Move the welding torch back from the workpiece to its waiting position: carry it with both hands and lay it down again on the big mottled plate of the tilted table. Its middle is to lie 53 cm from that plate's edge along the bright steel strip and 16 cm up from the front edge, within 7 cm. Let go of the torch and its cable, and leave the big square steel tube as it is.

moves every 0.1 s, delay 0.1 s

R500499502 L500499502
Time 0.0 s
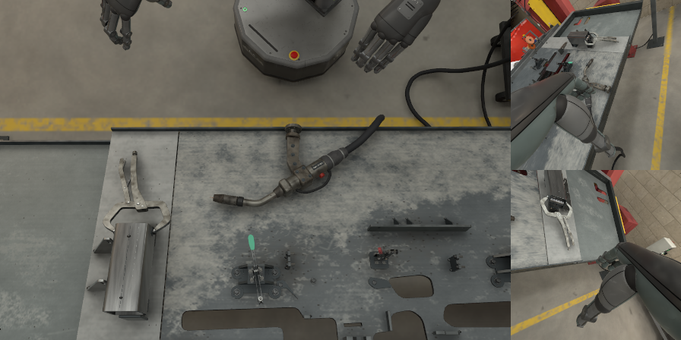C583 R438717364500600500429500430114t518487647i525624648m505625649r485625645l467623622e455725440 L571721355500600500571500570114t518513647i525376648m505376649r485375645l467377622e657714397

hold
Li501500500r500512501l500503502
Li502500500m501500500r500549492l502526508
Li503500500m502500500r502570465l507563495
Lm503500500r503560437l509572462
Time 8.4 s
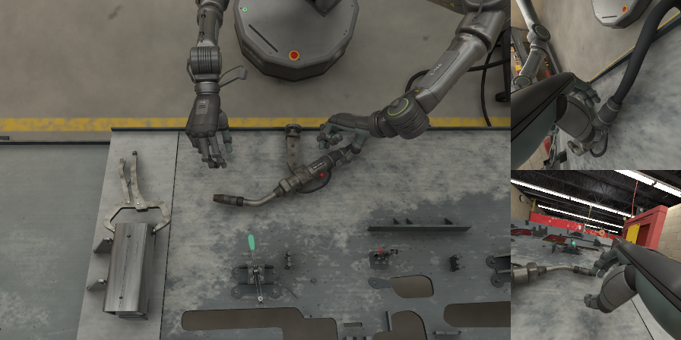C583 R479763295528567431469438428047t518523648i528588649m507588649r488548579l474547570e470784426 L553771297460568439546458422052t518479648i528410649m507410649r488452579l475454571e634714374

L505514496498501500500i500499500r500500501l500500501
L504511498m500498500
L503506500
L502504500m500499500
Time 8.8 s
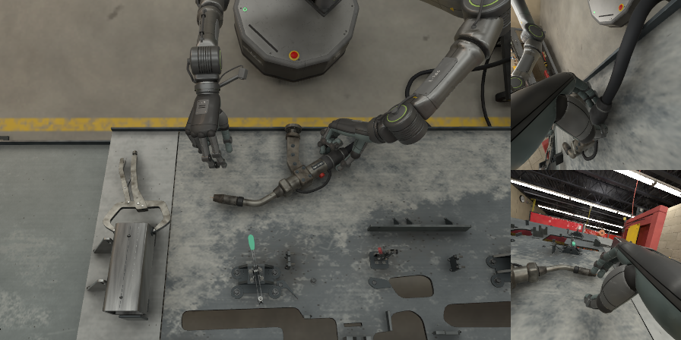C583 R479763295528567431469438428047t518523648i528588649m507588649r488548579l474547570e470784426 L554775295459567439546457422050t518478648i527411649m507410649r488452579l475454571e635717372

hold
Li502498501
Li503498501
Li503497501
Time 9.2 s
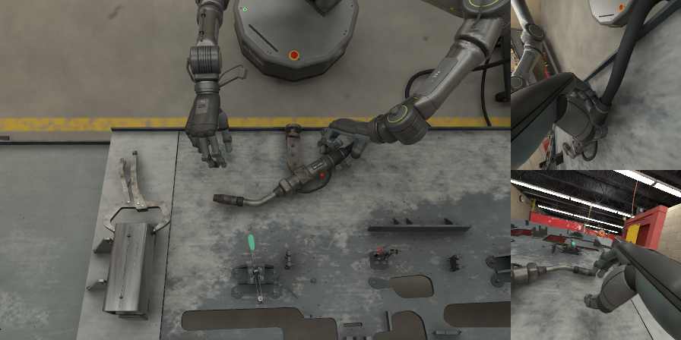C583 R479763295528567431469438428047t518523648i528588649m507588649r488548579l474547570e470784426 L554776295458567439546458422050t518478648i526412649m508410649r488452579l475454571e635717372

R500499501 Li504497501
L501503500
Li504496501
Lt500498500i503499500m500501500
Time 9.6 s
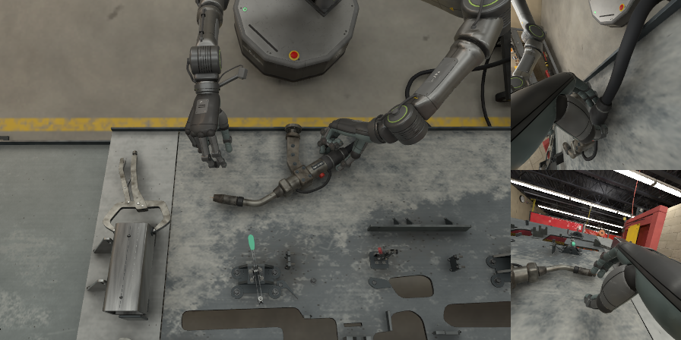C583 R479763295528567431469438428047t518523648i528588649m507588649r488548579l474547570e470784426 L554775295458567439546458422050t518478648i527412649m508410649r488452579l475454571e635717372

Lt500495500i501503500m500504500
Lt500492500i501507500m500508500
Lt500490500i501510500m500510500
Lt500489500i501511500m500511500
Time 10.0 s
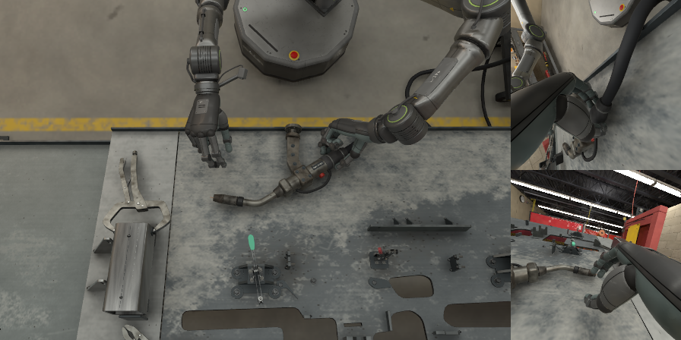C583 R479763295528567431469438428047t518523648i528588649m507588649r488548579l474547570e470783426 L554776295458568439546458422039t518473648i527416649m507415649r488452579l475454571e635717372

Lt500500499m500507500
Lt500494498i501498500m500500499r500500499l500500499
R500499502 Lt501482494i500501499m500504497r500500497l501500497
L501500501t502469490i499506497m499509495r500500496
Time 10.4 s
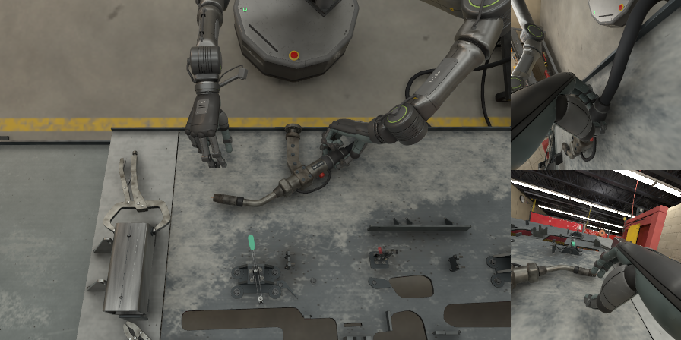C583 R479763295528567431469438428047t518523648i528588649m507588649r488548579l474547570e470784426 L554776295459567439546457422029t518470648i527425648m508422649r488452579l474454571e635717372

Lt503468489i499509497m499512495l501499497
Lt502470490i499512497m499515495r500500496l501499497
L502499500500502499500m500516494l501499497
L505498497500505498500i499512497r500500497l500500497
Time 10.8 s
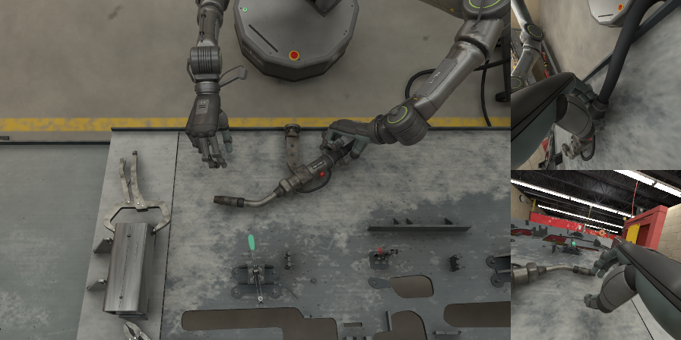C583 R479763295528567431469438428047t518523648i528588649m507588649r488548579l474547570e470784426 L554776294459567439546457422023t519465647i527425648m507422648r488452574l475453567e635717372

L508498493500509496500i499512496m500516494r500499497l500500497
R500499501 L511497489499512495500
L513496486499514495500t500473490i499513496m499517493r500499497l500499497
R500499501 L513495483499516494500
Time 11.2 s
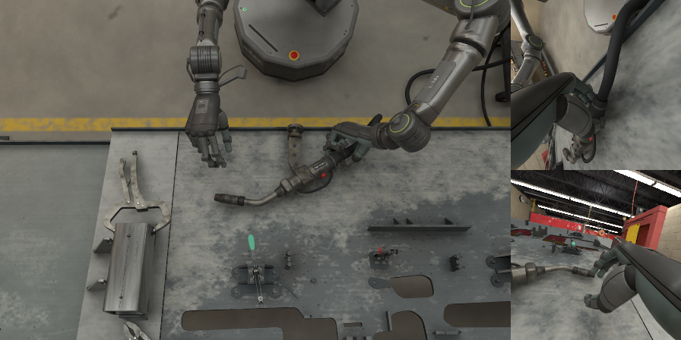C583 R479762295528567431469438428047t518523648i528588649m507588649r488548579l474547570e470783426 L557775292454570445533456417022t521462647i527424648m507421648r489452570l475452563e627713371

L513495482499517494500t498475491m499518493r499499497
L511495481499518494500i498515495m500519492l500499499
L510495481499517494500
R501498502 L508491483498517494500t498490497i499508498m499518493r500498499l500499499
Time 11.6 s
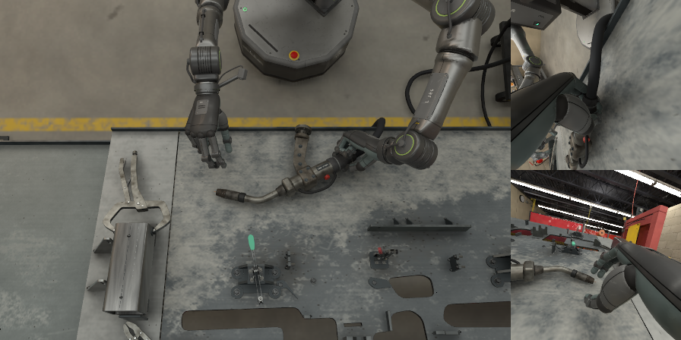C583 R479763295528567431469439428047t518523648i528588649m507588649r488548579l474547570e470783426 L560775287449572454516455412000t520447642i526433645m508426647r488451568l474451561e617711367

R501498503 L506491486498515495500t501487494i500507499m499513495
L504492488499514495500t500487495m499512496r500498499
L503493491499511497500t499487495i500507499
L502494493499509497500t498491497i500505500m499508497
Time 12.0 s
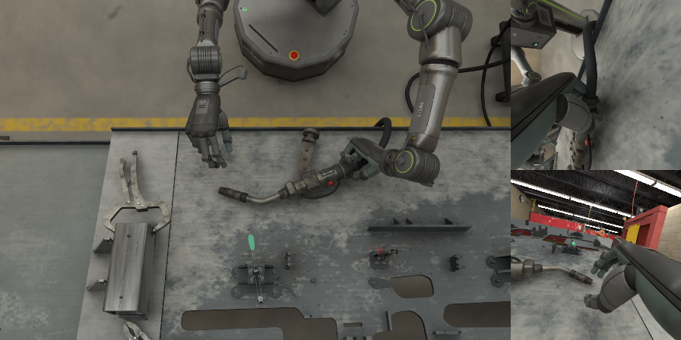C583 R479763295528567431469438428047t518523648i528588649m507588649r488548579l474547570e470784426 L562773283446575462499454411000t523447643i527432646m508430647r488449567l474450560e604713362

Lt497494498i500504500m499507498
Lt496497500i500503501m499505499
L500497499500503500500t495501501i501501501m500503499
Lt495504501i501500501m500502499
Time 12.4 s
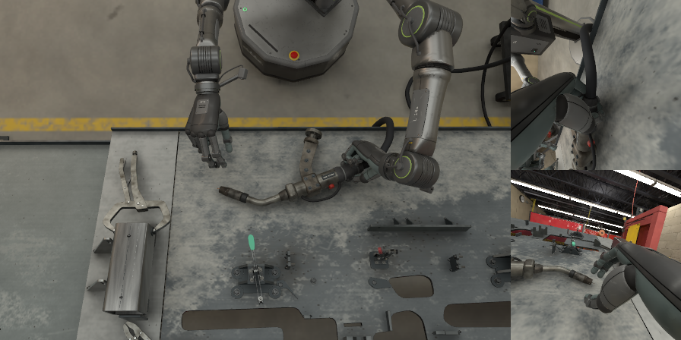C583 R479763295528567431469438428047t518523648i528588649m507588649r488548579l474547570e470784426 L563773282446576464494453412000t524449645i526431647m507430648r488449567l474450560e599715360

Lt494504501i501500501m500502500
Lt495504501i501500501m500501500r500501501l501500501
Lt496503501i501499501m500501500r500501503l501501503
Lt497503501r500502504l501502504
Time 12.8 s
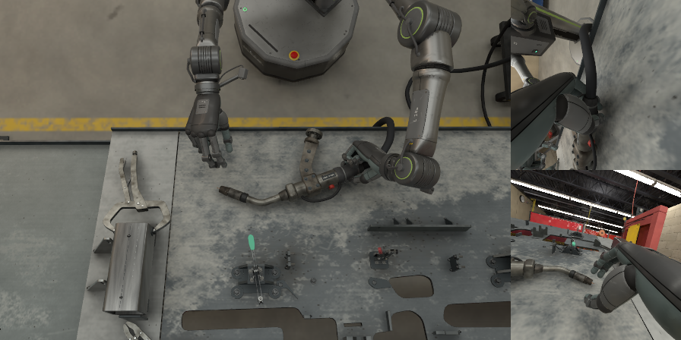C583 R479763295528567431469438428047t518523648i528588649m507588649r488548579l474547570e470784426 L563772281445576464493454412007t521455647i527430647m508430649r488449567l474450561e599715359

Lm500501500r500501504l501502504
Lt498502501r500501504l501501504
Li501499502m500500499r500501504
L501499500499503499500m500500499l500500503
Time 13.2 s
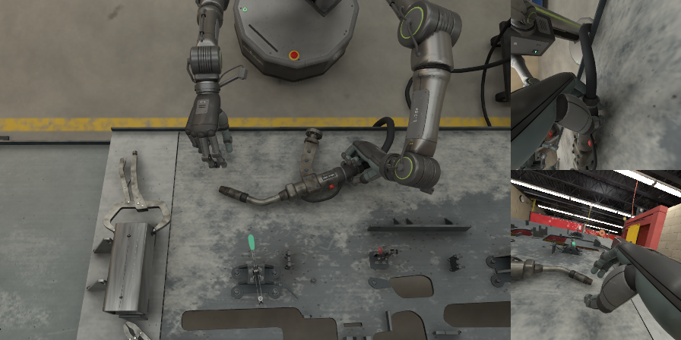C583 R479763295528567431469438428047t518523648i528588649m507588649r488548579l474547570e470784426 L563772281445575464493453412011t519458648i527430647m508429649r488451573l475453566e599715359

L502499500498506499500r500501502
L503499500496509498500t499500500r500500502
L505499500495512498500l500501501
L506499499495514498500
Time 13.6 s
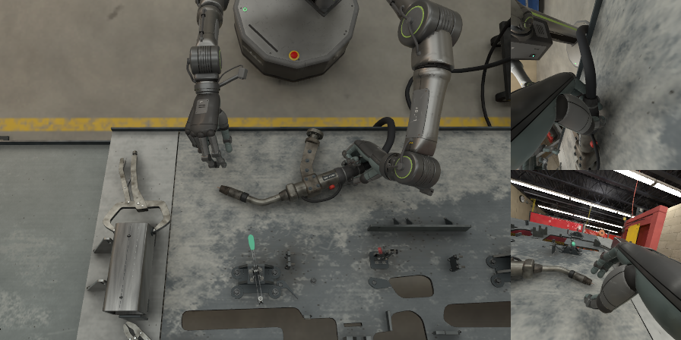C583 R479763295528567431469438428047t518523648i528588649m507588649r488548579l474547570e470784426 L563772282443574465487450415013t521460649i527430648m508429648r488452576l474453568e599714360

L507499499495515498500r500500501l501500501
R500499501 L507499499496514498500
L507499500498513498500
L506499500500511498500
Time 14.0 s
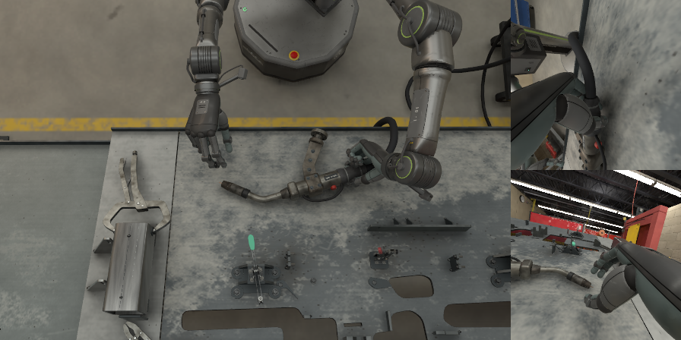C583 R479763295528567431469438428047t518523648i528588649m507588649r488548579l474547570e470783426 L564772281438573470475446420015t525462649i526430648m508429648r488452577l475453569e599715359

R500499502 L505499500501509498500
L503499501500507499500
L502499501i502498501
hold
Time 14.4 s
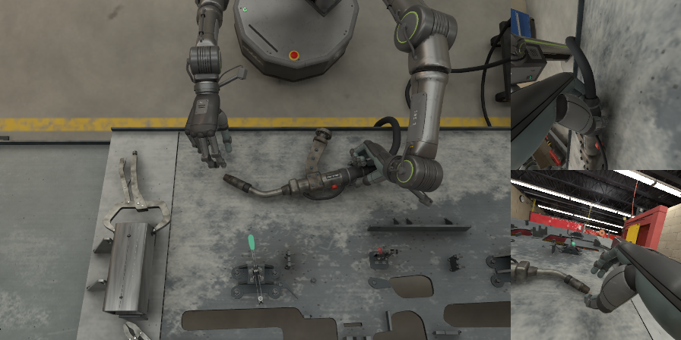C583 R479763295528567431469438428047t518523648i528588649m507588649r488548579l474547570e470784426 L565772281437573474470446421015t525463649i526431648m508429648r488452577l475453569e598717358

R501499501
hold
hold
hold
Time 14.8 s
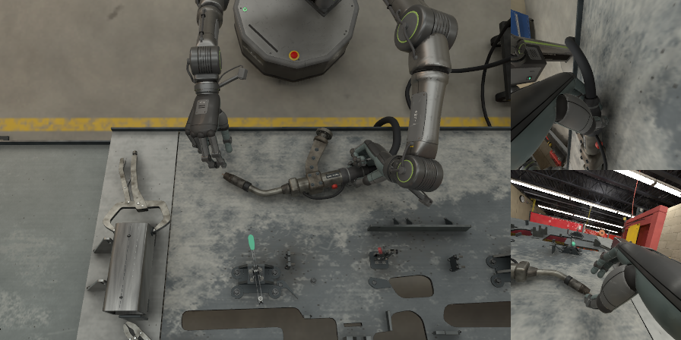C583 R479763295528567431469438428047t518523648i528588649m507588649r488548579l474547570e470783426 L565772281437573474470446421015t525462649i526431648m508429648r488452577l475453569e598717358

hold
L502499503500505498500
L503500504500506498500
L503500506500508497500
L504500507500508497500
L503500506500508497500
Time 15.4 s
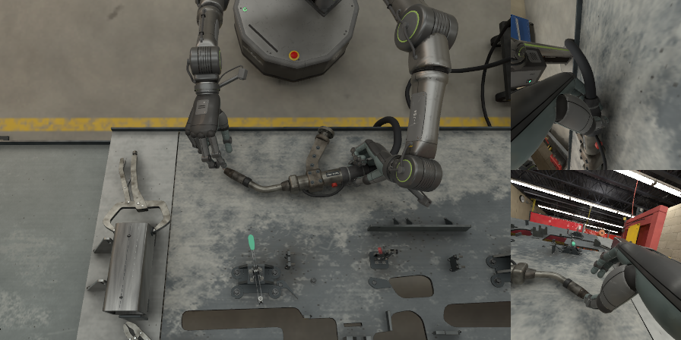C583 R479763295528567431469438428047t518523648i528588649m507588649r488548579l474547570e470783426 L566773282437574477466447423014t525463649i527432648m508429648r488452577l475453569e598716359

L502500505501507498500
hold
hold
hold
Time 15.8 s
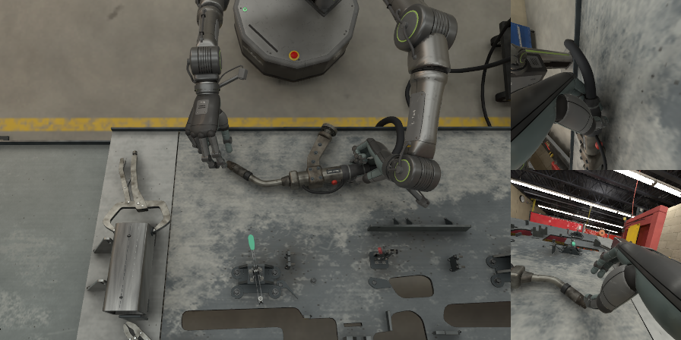C583 R479763295528567431469438428047t518523648i528588649m507588649r488548579l474547570e470783426 L566773283437575479463447424014t525463649i527432648m508429648r488452577l475453569e597716358

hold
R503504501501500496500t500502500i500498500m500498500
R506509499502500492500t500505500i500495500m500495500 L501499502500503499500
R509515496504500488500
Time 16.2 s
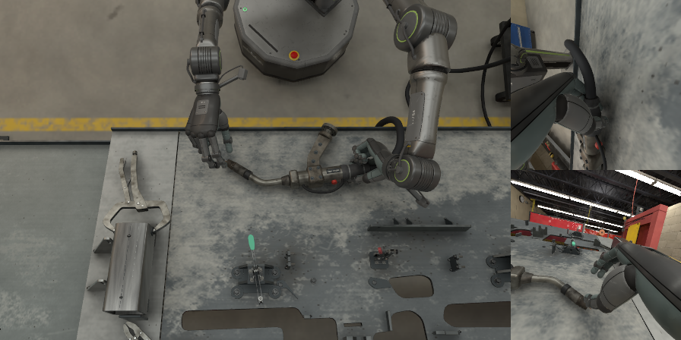C583 R480763295529567431467440427045t518524648i528587649m507587649r488548579l474547570e470784426 L566773283437575479462447424014t525463649i527432648m508429648r488452577l475453569e597716358

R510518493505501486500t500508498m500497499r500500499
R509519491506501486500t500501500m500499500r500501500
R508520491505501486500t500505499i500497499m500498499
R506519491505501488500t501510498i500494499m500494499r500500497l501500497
